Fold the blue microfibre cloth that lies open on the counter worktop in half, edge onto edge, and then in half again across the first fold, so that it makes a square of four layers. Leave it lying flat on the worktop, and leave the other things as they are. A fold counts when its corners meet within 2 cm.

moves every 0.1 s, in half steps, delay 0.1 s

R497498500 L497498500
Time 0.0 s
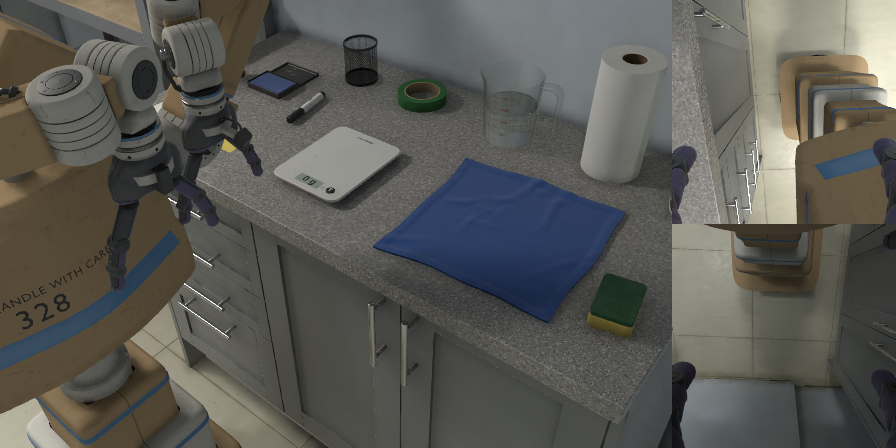C540 R439637410500600500565500576126t500426646i500574647e382590388 L447655462500600500435500424126t500575646i500426647e462588520

E490499
E465497
E435494
E414492
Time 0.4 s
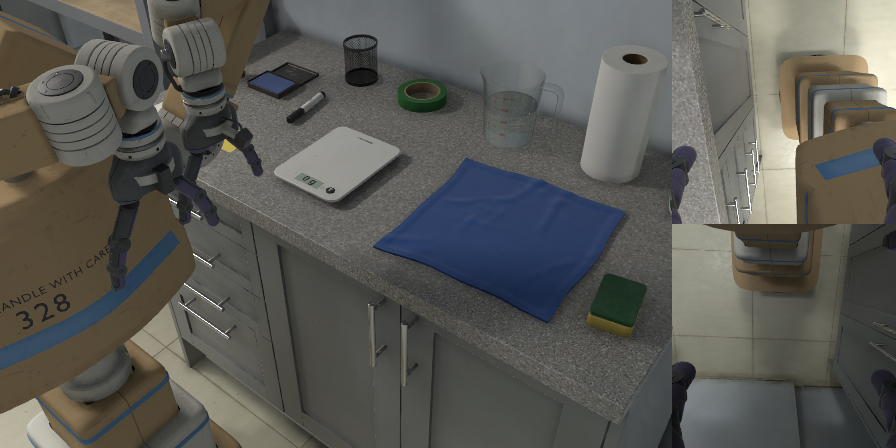C540 R439637410500600500565500576126t500426646i500574647e383590388 L447655462500600500435500424126t500575646i500426647e462588520

E416492
R496498499 E439494
hold
hold
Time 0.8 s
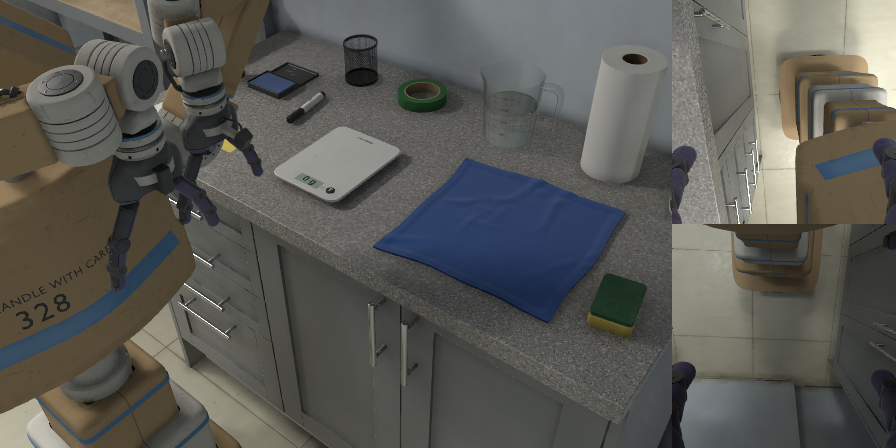C540 R439637410500600500565500576126t500426646i500574647e383590388 L447655462500600500435500424126t500575646i500426647e462588520

hold
hold
hold
hold
L528498521500492496500t500497500i500504500
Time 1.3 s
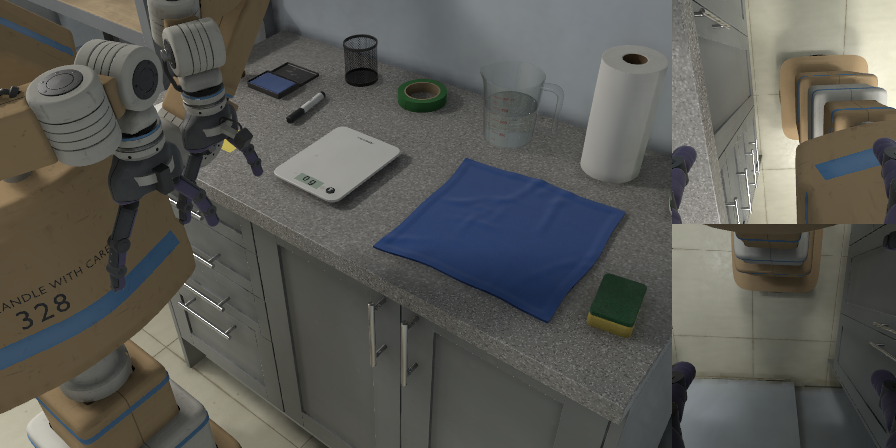C540 R439637410500600500565500576126t500426646i500574647e382590388 L447655462500600500435500424126t500575646i500426647e462588520

L560500544498484493500t500488500i500512500
L577500557497480490500t500488500i500512500
L579500556497480490500t500490500i500511500e474514546
L582500555500478489500t500493500i500511500e458504542
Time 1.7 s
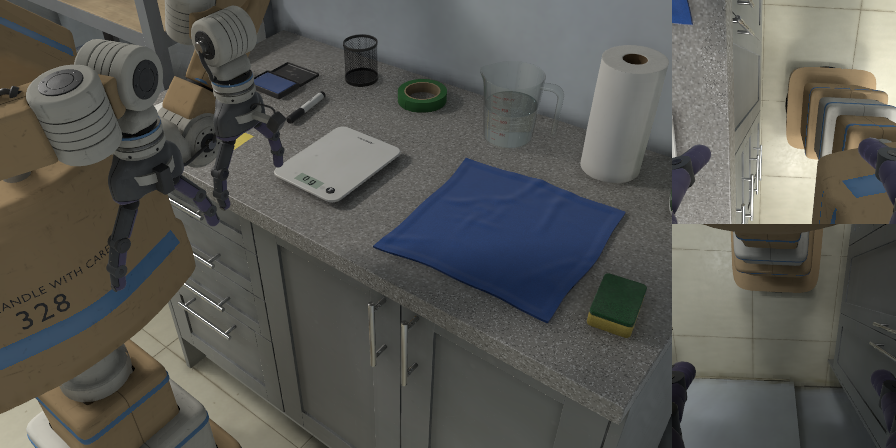C540 R439637410500600500565500576126t500426646i500574647e383590388 L462655472504600498445500417106t500561646i500439647e460592530

L585500558501478487500t500495500i500511500e452500535
L584500560499478487500t500495500i500511500e455498528
L586500561499478487500t500494500i500511500e456496520
L586498561499478487500t500493500i500511500e458490510
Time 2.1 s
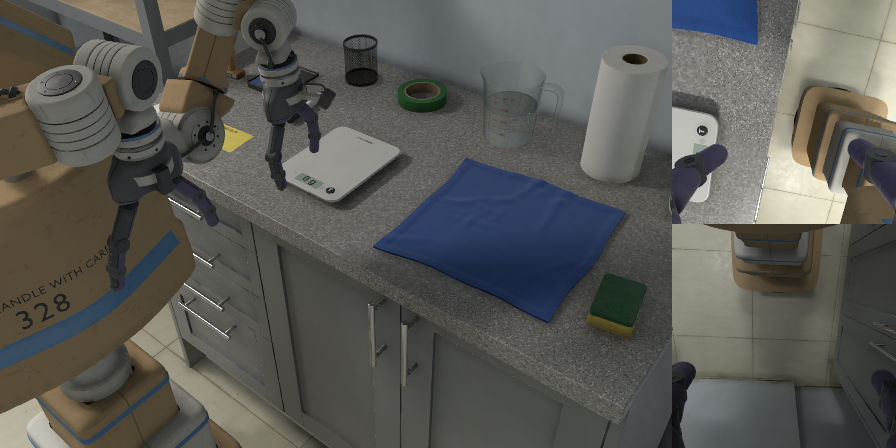C540 R439637410500600500565500576126t500426646i500574647e382590388 L480656484510599497459502409085t500554646i500453647e451593537

L587500563501476487500t500492500i500511500e471492504
L585500562501476487500t500492500i500512500e484494498
L586500561501478487500t500492500i500512500e495496496
L586498561499478487500t500492500i500505500e508500497
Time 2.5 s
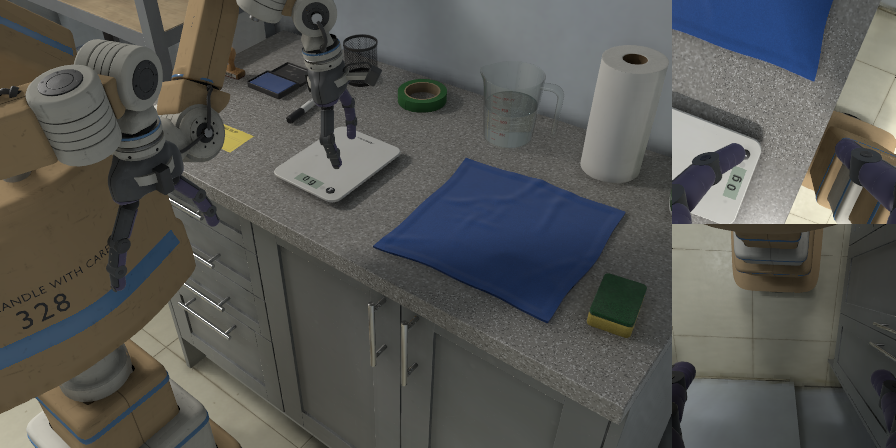C540 R439637410500600500565500576126t500426646i500574647e382590388 L498656496517599498474503404061t500544646i500467647e447592537

L588498561499476487500t500492500i500505500
L586500561499476487500t500489500
L586500561501478487500t500497499i500506498
L586500561501478487500t500487497i500521494
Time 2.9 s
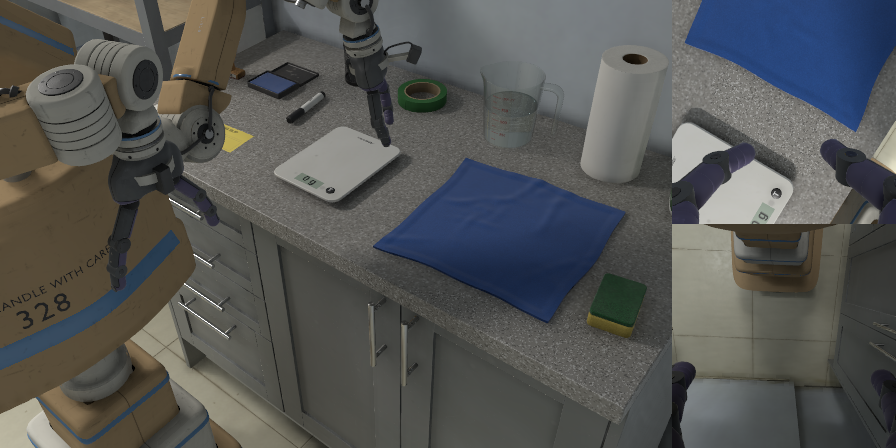C540 R439637410500600500565500576126t500426646i500574647e382590388 L517657509524597499490502401045t500533646i500472647e452593536

L585500558501478487500t500496499i500505499
L579500556500478489500t500487497i500513496
L578498553498480489500t500501502i500489503
L576498553498480489500t500503502
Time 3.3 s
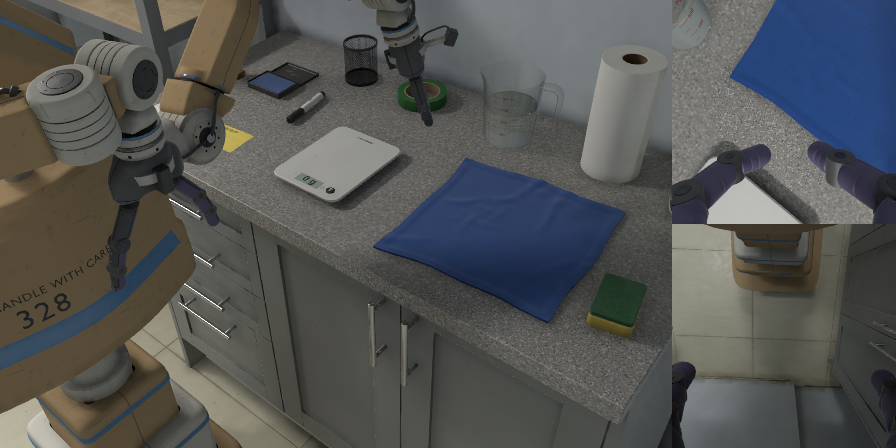C540 R439637410500600500565500576126t500426646i500574647e382590388 L534657520530595502505501400023t500523644i500483644e460595533

L571500550500480489500
L544498532t500502500
L515496512
hold
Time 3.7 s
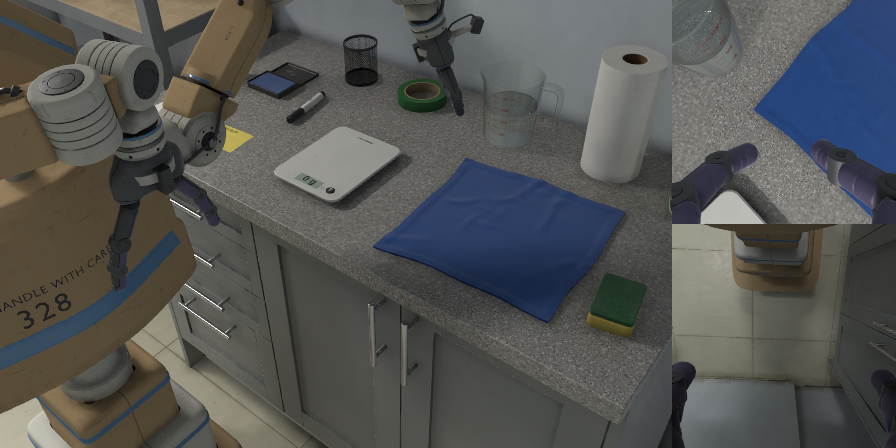C540 R439637410500600500565500576126t500426646i500574647e382590388 L544658527533594504513500401040t500528646i500472647e466596530

L496496500
hold
hold
L496496499
L496494499
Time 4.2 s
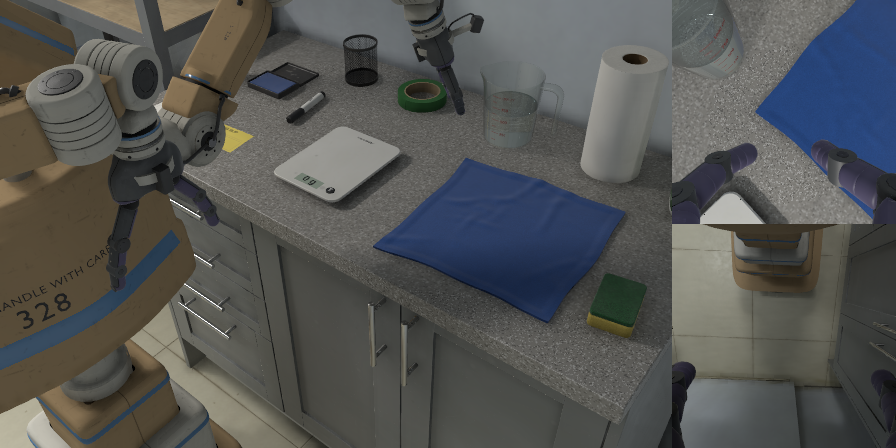C540 R439637410500600500565500576126t500426646i500574647e382590388 L544658527534594505513500401040t500528646i500472647e465596531

hold
hold
hold
L506522507
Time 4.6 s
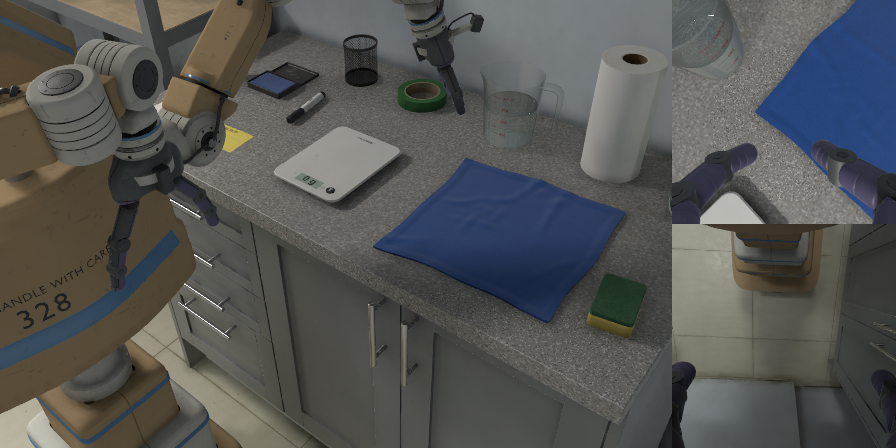C540 R439637410500600500565500576126t500426646i500574647e382590388 L544657527534594505513500401040t500528646i500472647e465596530

L517548513
L524566520
L528572521501498498500
L526570521
